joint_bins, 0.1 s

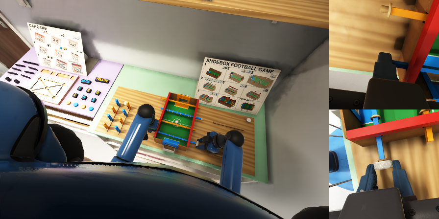R joints -1 -13 109 29 -95 -85, 357 -105 72, 1 48 -88, 100 -2 0, 29. L joints -7 -11 112 0 -101 6, 362 182 70, 0 1 -100, -2 -100 -1, 0. Torso joints 769. Base. Camera 92 18 876, 46 13 -88, 28 -96 0

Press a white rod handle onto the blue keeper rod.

128 128 128 128 128 128 1 128 128 128 128 128 128 0 128 128 128 128
